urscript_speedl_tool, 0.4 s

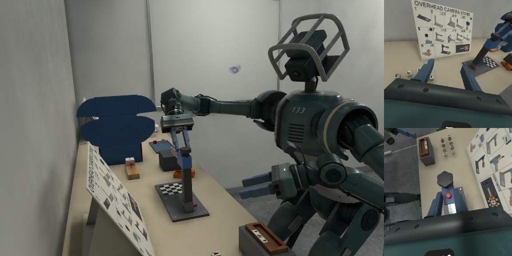R -43 297 1035, 19 74 -64, -96 0 -29, 26. L 129 332 755, -93 30 23, 24 0 97, 65. Base. Camera 526, -1 22 98, 100 3 0

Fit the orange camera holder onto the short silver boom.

speedl(in_tool([-0.010, -0.024, -0.142, 0.07, -0.13, -0.24]), a=5) # right
rq_move(106) # right
speedl(in_tool([0.000, 0.000, 0.000, 0.00, 0.00, 0.00]), a=5) # left
rq_move(104) # left
set_base([0.000, 0.000, 0.000])
